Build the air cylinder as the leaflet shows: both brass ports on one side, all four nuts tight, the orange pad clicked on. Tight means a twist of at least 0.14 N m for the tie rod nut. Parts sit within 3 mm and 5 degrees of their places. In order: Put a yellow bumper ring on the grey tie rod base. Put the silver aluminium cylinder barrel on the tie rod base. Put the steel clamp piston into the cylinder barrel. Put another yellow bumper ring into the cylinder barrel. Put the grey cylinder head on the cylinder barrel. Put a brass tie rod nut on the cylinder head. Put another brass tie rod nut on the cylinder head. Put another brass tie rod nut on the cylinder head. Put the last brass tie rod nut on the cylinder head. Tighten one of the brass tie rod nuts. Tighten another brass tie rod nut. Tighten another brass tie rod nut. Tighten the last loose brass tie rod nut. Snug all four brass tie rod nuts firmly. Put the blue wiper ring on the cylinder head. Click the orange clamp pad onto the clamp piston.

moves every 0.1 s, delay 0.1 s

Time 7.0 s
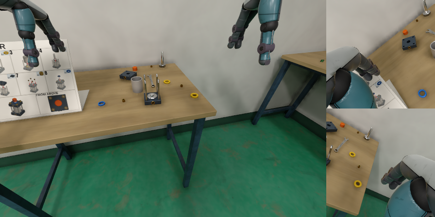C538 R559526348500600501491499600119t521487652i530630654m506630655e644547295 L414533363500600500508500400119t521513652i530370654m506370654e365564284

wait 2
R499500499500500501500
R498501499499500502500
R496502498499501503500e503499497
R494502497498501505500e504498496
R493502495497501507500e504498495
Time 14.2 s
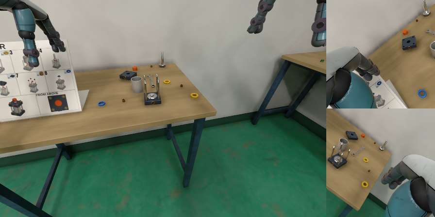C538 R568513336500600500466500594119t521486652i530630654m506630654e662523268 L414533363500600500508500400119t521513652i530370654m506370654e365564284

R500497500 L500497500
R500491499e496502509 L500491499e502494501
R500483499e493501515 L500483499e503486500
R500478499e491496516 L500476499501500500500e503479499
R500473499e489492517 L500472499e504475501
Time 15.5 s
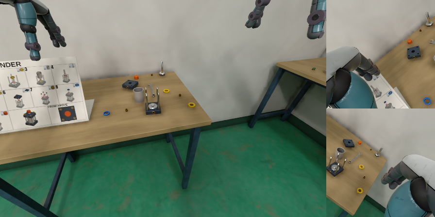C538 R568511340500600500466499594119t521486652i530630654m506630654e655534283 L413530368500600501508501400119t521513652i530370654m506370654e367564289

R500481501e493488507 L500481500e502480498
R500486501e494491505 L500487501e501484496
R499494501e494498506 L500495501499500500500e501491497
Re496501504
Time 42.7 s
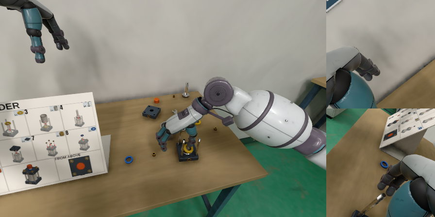C538 R517611336500600500400500491080t521508653i534609654m509608655e636591290 L413533370500600500508500400119t521514652i530370654m506370654e368566290

R500501500i500498500
R500504500t500498500m500501500
R499507500
R498508500
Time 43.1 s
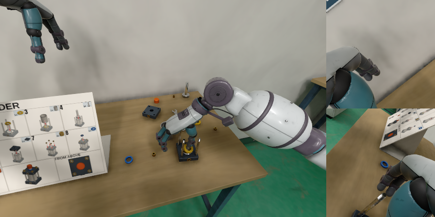C538 R517612336500600500400500491077t521510653i534607654m509607655e636591290 L413533370500600500508500400119t521514652i530370654m506370654e368566290

R498507500
R498504501
R498501503
R497499503
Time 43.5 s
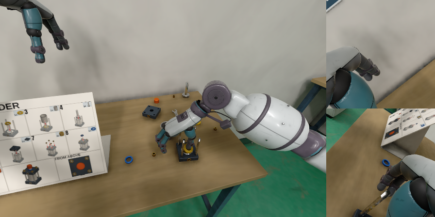C538 R516614336500600500400500491078t521509653i534607654m509607655e636592290 L413533370500600500508500400119t521514652i530370654m506370654e368566290

R497499503
R499496502
R500493501
R501490499
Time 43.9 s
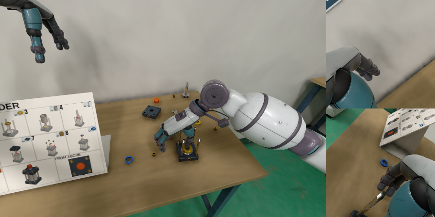C538 R515614337500600500400500491078t521509653i534607654m509607655e635592291 L413533370500600500508500400119t521514652i530370654m506370654e368566290

R501491499
R501494499
R500497500
hold
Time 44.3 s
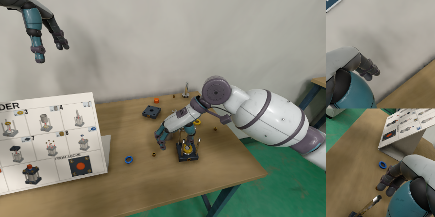C538 R515610337500600500400500491078t521509653i534607654m509607655e635591292 L413533370500600500508500400119t521514652i530370654m506370654e368566290

hold
R500493500
R500484500
R499469500
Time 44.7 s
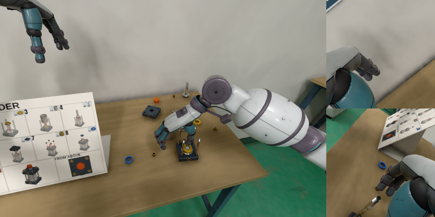C538 R515609337500600500400500491078t521509653i534607654m509607655e635590292 L413533370500600500508500400119t521514652i530370654m506370654e368566290

R499457500e496481514
R499447502500499500500e494476519
R498446505500498500500e489476522
R495454514499496500500e482480525
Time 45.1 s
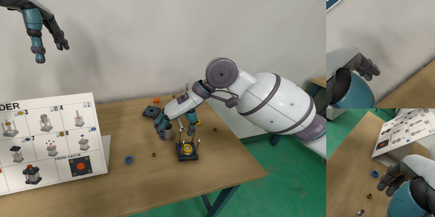C538 R515593337500600501400500491078t521509653i534607654m509607655e633584298 L413533370500600500508500400119t521514652i530370654m506370654e368566290

R493463522499493500500
R492478525500492500500
R492489524500493500500
R493497521500494500500
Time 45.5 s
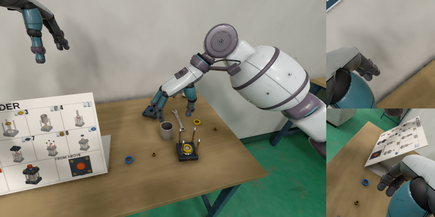C538 R513578344500600500402500482078t521509653i534607654m509607655e625577307 L413533370500600500508500400119t521514652i530370654m506370654e368566290

R493502520500494500500
R492511524501492499500
R490521527501491499500
R492534523500493500500
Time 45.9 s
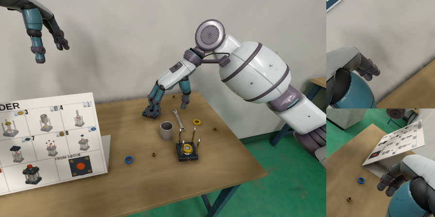C538 R510578353500600500404500473078t521509653i534607654m509607655e617577313 L413533370500600500508500400119t521514652i530370654m506370654e368566290

R495543515500496500500
R499543507501498500500
R500536502e504513492
R500524499
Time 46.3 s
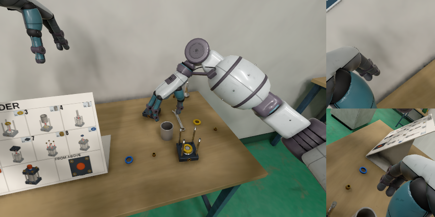C539 R507594360500600499406500466078t521509653i534607654m509607655e613584313 L413533370500600500508500400119t521514652i530370654m506370654e368566290

R500514500
R500507500
hold
hold
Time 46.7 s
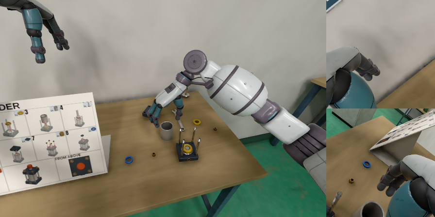C538 R507601360500600500406500465078t521509653i534607654m509607655e614586311 L413533370500600500508500400119t521514652i530370654m506370654e368566290

hold
R501506500t500503500i500497500m500497500
R501513501m500498500
R501521501t500501500i500498500m500499500
R501523501t500501500i500498500m500499500
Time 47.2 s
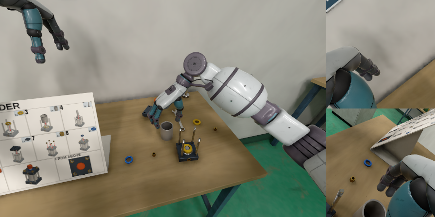C538 R508604361500600500406500465074t521511653i534605654m509605655e614587310 L413533370500600500508500400119t521514652i530370654m506370654e368566290

R501520500i500499500
R501513500
R500506500
hold
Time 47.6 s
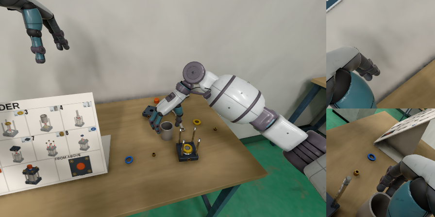C538 R508611361500600500406500465072t521512653i534604654m509604655e615591308 L413533370500600500508500400119t521514652i530370654m506370654e368566290

hold
hold
Rt500503500i500496500m500496500
Rt500506500i500493500m500493500
Rt500509500i500490500m500490500
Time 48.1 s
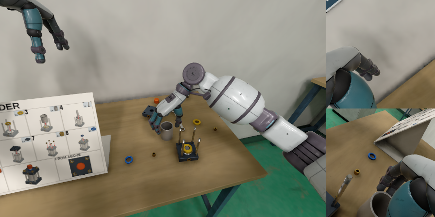C538 R508612361500600500406500466071t521512653i534603654m509604655e615591308 L413533370500600500508500400119t521514652i530370654m506370654e368566290

Rt500511500i500489500m500489500
Rt500510500i500489500m500489500
Rt500498500i500501500m500499500
Rt500505499i500499500m500498499
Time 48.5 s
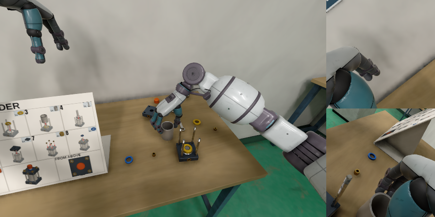C538 R508612361500600500406500466052t521520654i534592655m509593655e615591308 L413533370500600500508500400119t521514652i530370654m506370654e368566290

Rt501513498i499496499m500496498
Rt501518497i499492499m500492498
hold
Rt501518497i499490498m500489497
Rt501518497
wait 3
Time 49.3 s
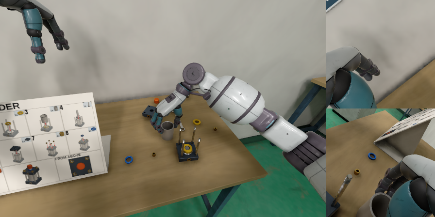C538 R508612361500600500406500466050t522521653i534591654m509592655e615591308 L413533370500600500508500400119t521514652i530370654m506370654e368566290

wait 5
R500498500
R500496500
R500492500
R500489500
R500485500
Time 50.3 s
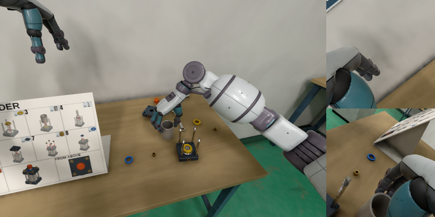C538 R508611361500600500406500466050t522521653i534591654m509592655e615591308 L413533370500600500508500400119t521514652i530370654m506370654e368566290

R500481500
R500481500
R500486500
R500492500
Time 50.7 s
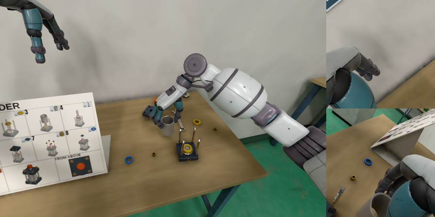C538 R508603361500600500406500466050t522521653i534591654m509592655e614588310 L413533370500600500508500400119t521514652i530370654m506370654e368566290

hold
hold
hold
R500493500
R500484500
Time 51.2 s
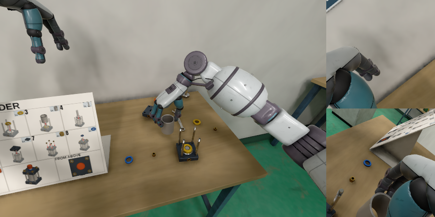C538 R508602361500600500406500466050t522521653i534591654m509592655e614587311 L413533370500600500508500400119t521514652i530370654m506370654e368566290

R500468499e500483508
R502457497500501500500
R508451490500503500500
R515455482500506500500
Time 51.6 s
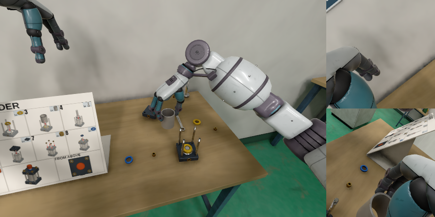C538 R508590360500600500406500466050t522521653i534591654m509592655e614581313 L413533370500600500508500400119t521514652i530370654m506370654e368566290

R524467472499509500500
R531479465499511500500
R532491463499511500500e543494470
R529496466500510500500
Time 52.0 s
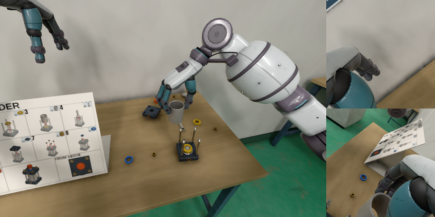C538 R517576350500600500403500477050t522521653i534591654m509592655e624576308 L413533370500600500508500400119t521514652i530370654m506370654e368566290

R523500473499508500500
R516503481499506500500
R509507489499504500500
R504508496
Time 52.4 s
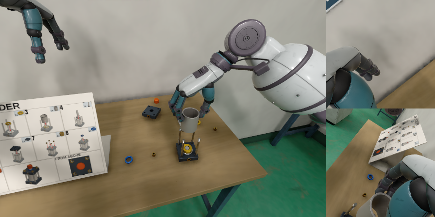C538 R527576338500600501401500489050t522521653i534591654m509592655e638575297 L413533370500600500508500400119t521514652i530370654m506370654e368566290

R501506499
hold
R500500500
hold
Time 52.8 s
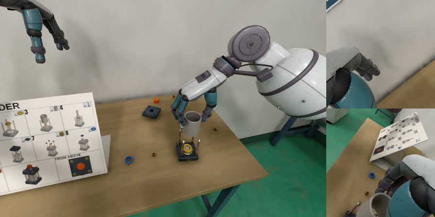C538 R528578337500600500400500491050t522521653i534591654m509592655e640576295 L413533370500600500508500400119t521514652i530370654m506370654e368566290

R500501500
R500505500
R499512500
R500523500
R501533500
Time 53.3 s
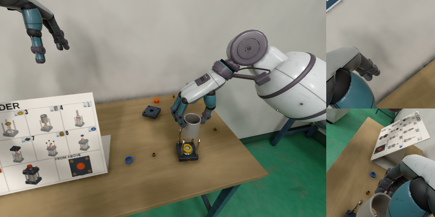C538 R528582337500600500400500491050t522521653i534591654m509592655e640577294 L413533370500600500508500400119t521514652i530370654m506370654e368566290

R501539499
R501539499
R500534499
R501527499
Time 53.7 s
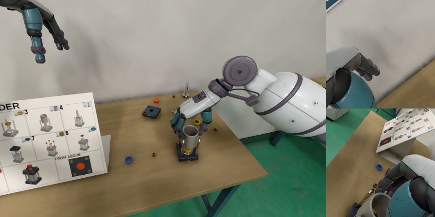C538 R528595337500600500400500491050t522521653i534591654m509592655e642583289 L413533370500600500508500400119t521514652i530370654m506370654e368566290

R500518499e504503493
R500512500
R499506501
R499505501
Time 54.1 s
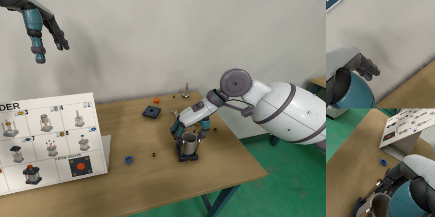C538 R528605337500600500400500491050t522521653i534591654m509592655e643585286 L413533371500600500508500400119t521514652i530370654m506370654e368566290

R498504501
R498504501
R499503500
hold
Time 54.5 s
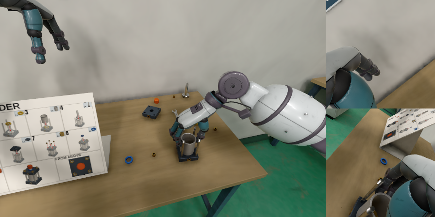C538 R527606337500600500400500491050t522521653i534591654m509592655e643586286 L413533371500600500508500400119t521514652i530370654m506370654e368566290

R501501499
R501501499
hold
R500501500
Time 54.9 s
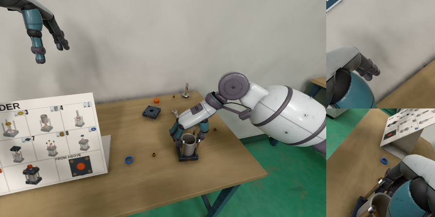C538 R527607337500600500400500491050t522521653i534591654m509592655e643586286 L413533371500600500508500400119t521514652i530370654m506370654e368566290

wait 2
Rt501509499i500496500m500495499
R500500500t500501500i500500501m500500501
Rt500499500i500501500m500501500
hold
Rt500499500i500501499m500501499
Ri500501500m500501500
Rt500496500i500506500m500505500
Rt500494500i500508500m500508500
Rt500496500m500506500
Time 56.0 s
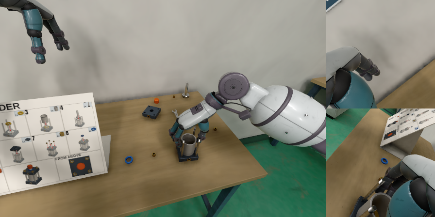C538 R527607337500600500400500491059t522517653i534596654m509597655e643586286 L413533371500600500508500400119t521514652i530370654m506370654e368566290

Rt500499500
R500498500
R500493500
R500485500
